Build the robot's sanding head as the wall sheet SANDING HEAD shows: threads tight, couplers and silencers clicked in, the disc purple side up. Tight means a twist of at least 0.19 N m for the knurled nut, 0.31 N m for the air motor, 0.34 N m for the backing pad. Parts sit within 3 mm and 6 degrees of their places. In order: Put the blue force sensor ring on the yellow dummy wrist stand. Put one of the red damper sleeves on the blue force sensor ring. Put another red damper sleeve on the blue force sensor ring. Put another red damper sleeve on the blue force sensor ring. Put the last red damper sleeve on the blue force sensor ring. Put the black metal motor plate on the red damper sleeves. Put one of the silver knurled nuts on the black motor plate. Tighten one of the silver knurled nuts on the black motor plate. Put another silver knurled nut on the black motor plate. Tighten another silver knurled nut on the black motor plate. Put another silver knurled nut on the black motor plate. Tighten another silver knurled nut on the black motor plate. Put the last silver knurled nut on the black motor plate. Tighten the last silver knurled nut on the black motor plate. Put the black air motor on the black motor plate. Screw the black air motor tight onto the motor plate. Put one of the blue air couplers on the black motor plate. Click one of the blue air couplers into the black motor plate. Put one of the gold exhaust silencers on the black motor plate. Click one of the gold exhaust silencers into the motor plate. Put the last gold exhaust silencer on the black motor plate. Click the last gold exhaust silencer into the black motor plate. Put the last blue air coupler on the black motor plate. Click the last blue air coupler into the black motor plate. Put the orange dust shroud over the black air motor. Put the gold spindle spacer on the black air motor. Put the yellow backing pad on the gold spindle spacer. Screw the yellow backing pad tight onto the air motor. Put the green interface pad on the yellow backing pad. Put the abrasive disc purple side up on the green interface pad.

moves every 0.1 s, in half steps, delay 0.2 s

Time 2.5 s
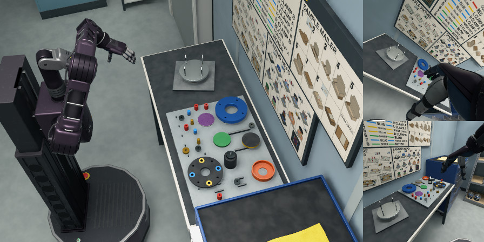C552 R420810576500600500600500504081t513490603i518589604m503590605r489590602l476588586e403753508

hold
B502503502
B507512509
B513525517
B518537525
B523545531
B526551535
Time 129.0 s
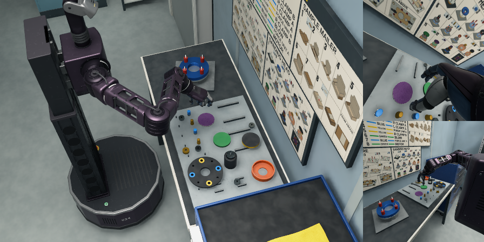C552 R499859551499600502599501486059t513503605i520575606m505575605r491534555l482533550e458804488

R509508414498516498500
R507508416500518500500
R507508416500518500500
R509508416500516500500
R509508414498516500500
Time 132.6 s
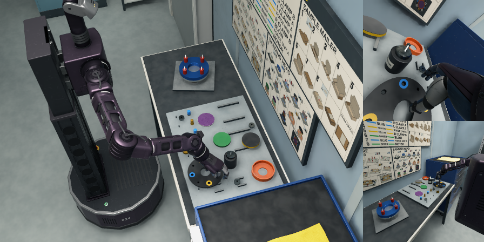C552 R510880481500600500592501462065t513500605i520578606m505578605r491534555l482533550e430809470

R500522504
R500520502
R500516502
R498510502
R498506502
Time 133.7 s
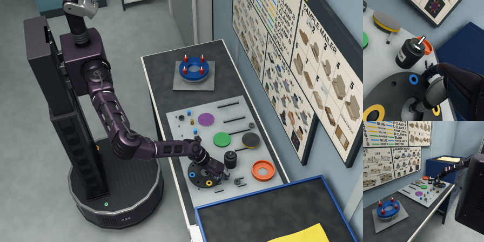C552 R511887483499600501596501471064t513501605i520577606m505577605r491534555l482533550e432810471

Rt500502500i500497500m500495500
Ri500497500m500495500
Rt500502500i500497500m500495500
Ri500496500m500499500
Rt500502500i500496500
Ri500496500m500501500
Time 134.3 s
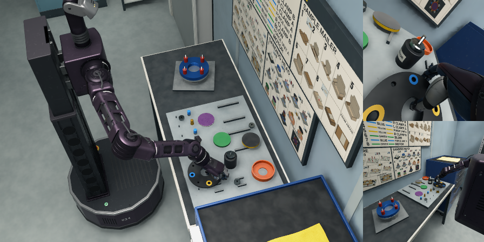C552 R511887483499600501596501471053t513504605i520570606m505569606r491534555l482533550e432810471

Rt500502500i500496500
Ri500501500
Rt500502500
Rt500503500
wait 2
Rt500506499i499496499m500496499r500500499
Rt501515498i499492499m500491498r500500498l500500498
Rt501523496i499488498m500488497r500500497
Ri499490499l501500498
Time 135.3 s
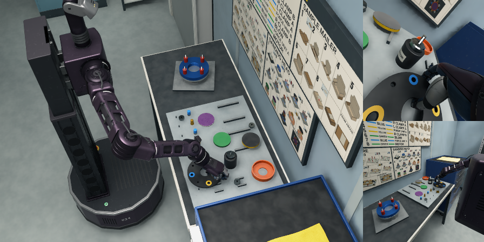C552 R510887483499600501596501471047t513509605i520568605m505569605r491534555l482533550e432810471

Rt501522495i499485498m500489498r500500498l501501498
R500496502i499483497r500500498
R500494502t501520495r500500498l500500498
R500490502t502521495i499485498r500500498l500500498
R498488502
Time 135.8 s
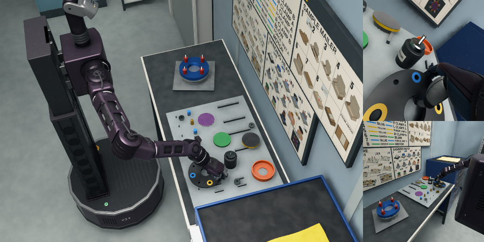C552 R511887483499600501596501471033t513516604i520563605m506559604r492534551l483534546e432810471

R498486502t502523494i499488498m499495499r500501498l500500498
R498484502
R498480502
R498480502i498488498m500497500r500501498l500501499
R498484502
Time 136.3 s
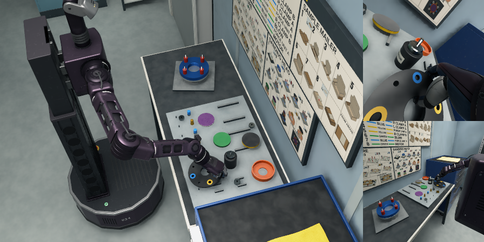C552 R510885483499600501596501471029t512517604i520561604m505556603r492535549l482533544e431809470

R498488502t503521495i498486498m500496500
R500490502i499488498m500493498r500501499l500501500
R500492502
R500494502t503521494i499490498m500497499
hold
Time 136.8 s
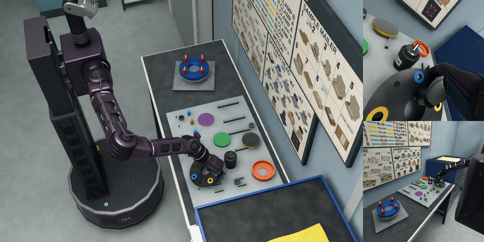C552 R510882483499600500596501471022t512520604i520557604m505551603r492535547l482534543e430809469

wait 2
Rt502516495i499495499m500502500
Rt502513497i500496500m500503501
R502502502t501511497i500497500m500503501
R502504502t501510498i500498500
R502506502t501509498
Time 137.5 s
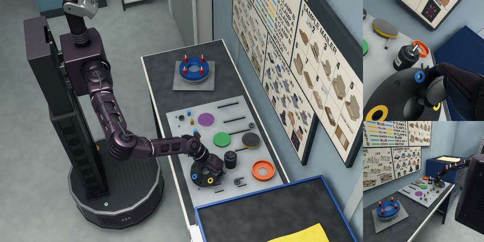C552 R510881483500600501596501471022t513520604i520557604m505552603r492536546l482535543e430809469

R500508502t501508499
R500510502t501507499m500501501
R500512502
R500510502
R498510500t500506499i499496500
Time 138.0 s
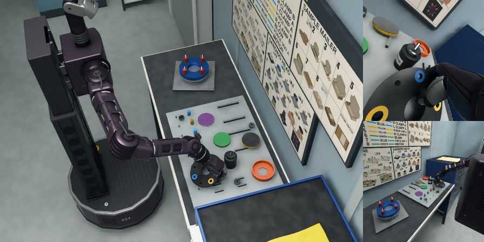C552 R511884483499600500596501471024t513520604i520559604m505554604r492536546l482535543e431809470

R498508500
R498508500
R498506502
R496506502t501505499
hold
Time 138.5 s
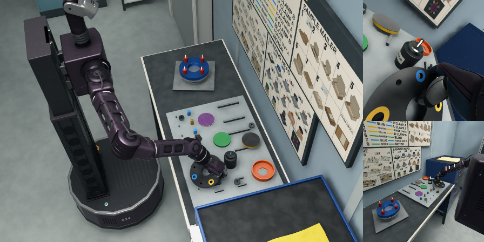C552 R511886483499600500596501471024t513520604i520560605m505554604r492536546l482535543e432810470

R496502500
hold
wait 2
R496502502t500502500i500497500
Rt499500500i500499500
Rt500498500i500502500m500502500
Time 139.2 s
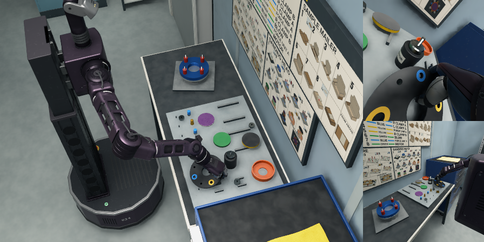C552 R511887483499600500596501471024t513520604i520560605m505554604r492536546l482535543e433810471

Rt500497500i500503500m500504500
hold
Rt500499500
Ri499498500
hold
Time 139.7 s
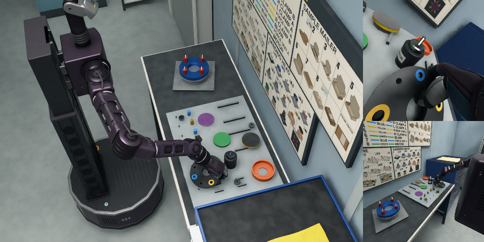C552 R511887483499600500596501471031t513518604i521566605m505557604r492536546l482535543e433810471

Rt500496501i499501500m500507501r500499503l500499502
Rm500508501r500499504l501498503
Rt500496501i499501500r500498508l501499504
Rt500498500m500503500
Rt500496500i499502500m500504500r499499505l500500501
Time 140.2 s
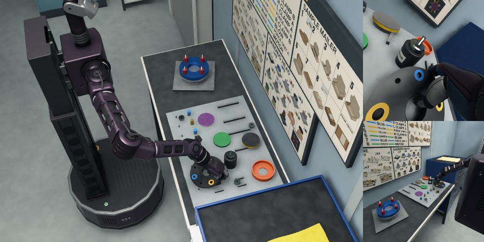C552 R511887483499600500596501471041t513514605i520569605m505565605r492534551l482533546e432810471

Rt500496500r499500506l500500501
Ri500501500m500503500r500500502l500500501
Rr500501499l500500501
Rt500496500i500501500m500504500r500500498l500500501
R498496502m500503500l500500501
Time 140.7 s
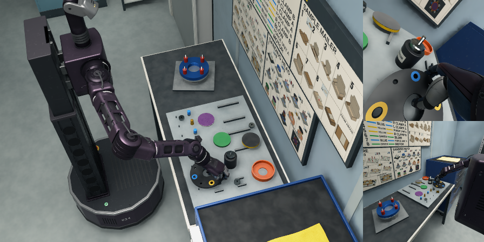C552 R511887483499600501596501471050t513509605i520573605m505570605r491534557l482534548e432810471

Rr500500499l500500501
hold
Rt500497500i500502500m500503500
hold
Ri500502500
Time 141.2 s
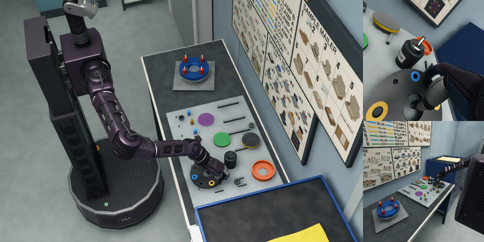C552 R511887483499600501596501471057t512505605i520576605m505573605r491534555l482533549e432810471

Rm500501500
Rt500496500i500503500m500504500
Ri500502500m500504500
Ri501500500
Ri500499500m500501500
Ri500499500m500499500
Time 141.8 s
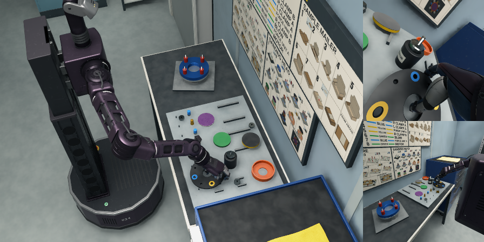C552 R511887483499600500596501471066t512500605i520579605m505579605r491534555l482533549e432810470

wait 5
Re498504500
hold
Re498504500
hold
Re500500502
Re500500502
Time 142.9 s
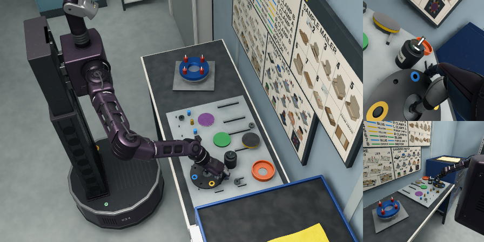C552 R511887483499600500596501471066t512500605i520579605m505579605r491534555l482533549e432810470

Re500502502
Re500504500
Re500502500
Re500502502
Re500502502
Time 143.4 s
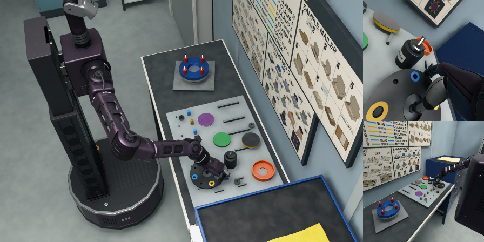C552 R511887483499600500596501471066t512500605i520579605m505579605r491534555l482533549e432811470

Re500502500
Re500502502
Re500502502
Re500502502
Re500504502
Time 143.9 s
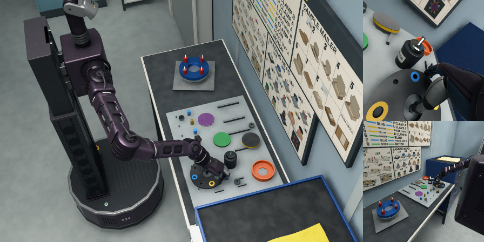C552 R511887483499600501596501471066t512500605i520579605m505579605r491534555l482533549e432811470

hold
hold
Re500502502
hold
Re486528497
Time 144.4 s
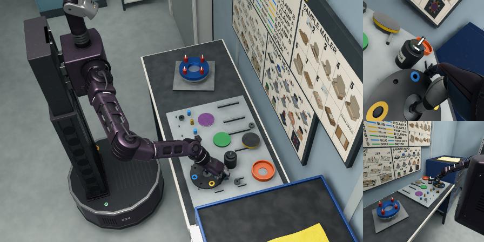C552 R511887483499600501596501471066t512500605i520579605m505579605r491534555l482533549e431811470

hold
R498494500498500498500
R498490498499500494500
R500494502499500490500
R502496502499500486500e494492500
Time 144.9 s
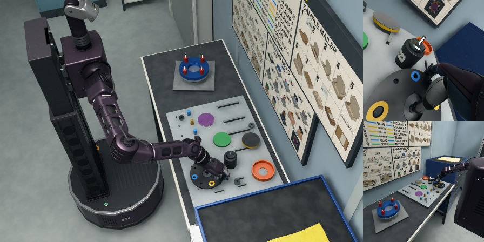C552 R511887482501600500596499471066t512500605i520579605m505578605r491534555l482533549e429814469

R502498500499500484500
R500498500499502482500e494490500
R500498500500502480500e496490500
R500498500498500480500e498492500
R500498500497500482500
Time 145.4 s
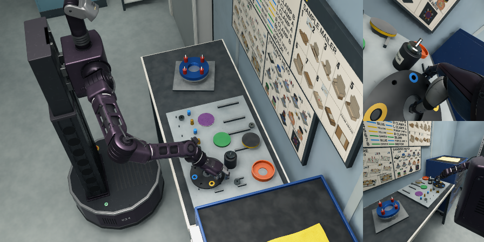C552 R512886482516599499594485470066t512500605i520579605m505578605r491534555l482533549e428812469

R502498500499500486500
R502500500499500488500
R500500500499500488500
Rt501502500
R500502500499500492500
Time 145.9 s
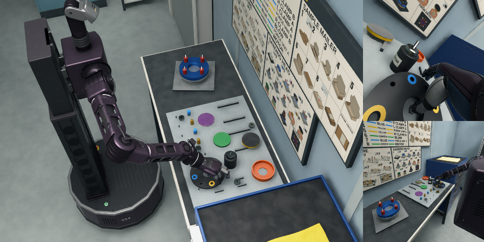C552 R512886482525597498592475470068t512499604i520579605m505578605r491534555l482533549e427812468

hold
Rt500503500
Rt500503500
Rt500503500
Rt500503501
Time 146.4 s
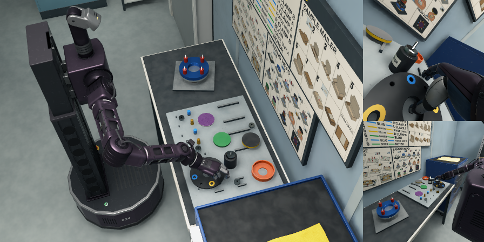C552 R512885482529596498591472470067t513499604i520579605m505578605r491534555l482533549e424816467

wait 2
Rt500504500i500497500m500498500l501499501
Rt500505500i500494500m500495500
hold
Ri500498500m500499500
Rt500508500i500496500m500497500r500500498l500500499
Rt500510500i500495500m500495499l500500498
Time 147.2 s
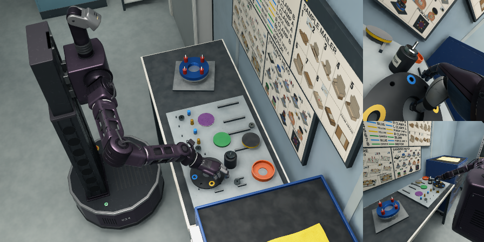C552 R512885482529596498591472470058t513503605i520573605m505574605r491534555l482533550e424816467

R502502500t500501500i500501500m500499500r500500499l500500499
R502502502t500496500r500500501l500500501
R504504502
R502504502t500495500
hold
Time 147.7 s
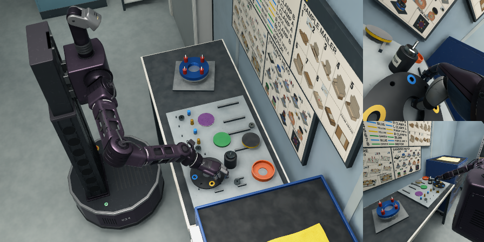C552 R513886482529596498591471470052t513508605i520573605m505572605r492534555l482533549e424816467

Rt500495500
hold
Rt500495500
Rt500494500
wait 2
R500504502500500502500t500494499
R500504502502500504500t500493499
R502504502501500506500
R502504502501500506500
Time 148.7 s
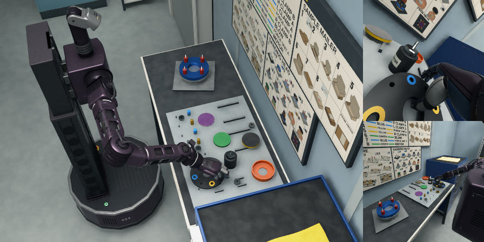C552 R513886482528596498591472470055t513506604i520573605m505573605r491534555l482533550e424817468

hold
Rt500496500
Rt500497500
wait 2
Rt500505500i500495500m500495500
hold
Rt500506500i500495500m500495500
